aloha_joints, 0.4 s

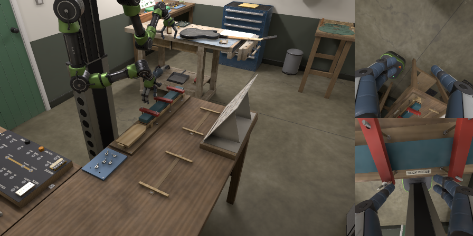R joints -37 -9 115 32 -82 128, 331 40 982, -1 -1 -100, 2 -100 1, 80, tips 0 -49 145, 12 48 147, -12 48 147. L joints 98 19 110 39 -108 131, 78 700 1148, 0 0 -100, 87 50 0, 71, tips 0 45 145, 12 -43 146, -12 -44 146. Torso joints 782. Base. Camera 1129 -1088 1787, -39 72 -57, 88 48 2
[1.713, 0.335, 1.928, 0.676, -1.879, 2.289, 0.57, 0.000, 0.045, 0.145, 0.012, -0.043, 0.146, -0.012, -0.044, 0.146, -0.644, -0.154, 2.005, 0.551, -1.435, 2.240, 0.63, 0.000, -0.049, 0.145, 0.012, 0.048, 0.147, -0.012, 0.048, 0.147, 0.782, 0.000, 0.000, 0.000]

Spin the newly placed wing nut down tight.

[1.711, 0.335, 1.927, 0.674, -1.878, 2.289, 0.57, 0.000, 0.046, 0.145, 0.012, -0.043, 0.146, -0.012, -0.043, 0.146, -0.625, -0.126, 1.974, 0.554, -1.440, 2.227, 0.66, 0.000, -0.051, 0.145, 0.012, 0.047, 0.146, -0.012, 0.048, 0.147, 0.782, 0.000, 0.000, -0.001]
